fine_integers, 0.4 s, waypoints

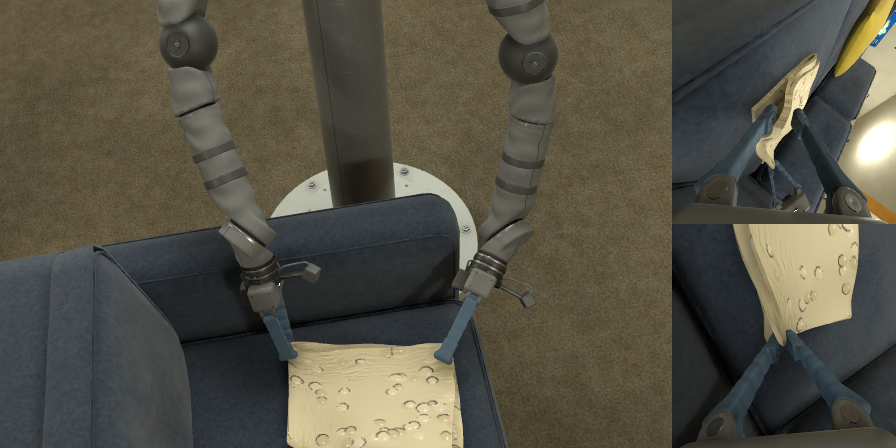R 570 25 491, 36 28 -89, 88 23 43, 3. L 510 303 481, 86 -28 -44, 48 12 87, 25. Camera 1407 499 2091, -56 -23 -79, -27 96 -9
56963,2454,49081,17490,23613,6867,297,51015,30271,48063,15056,14335,6240,2458

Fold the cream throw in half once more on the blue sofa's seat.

56931,2222,48911,17461,23543,7082,28,48328,31579,48321,15209,15025,5930,3458
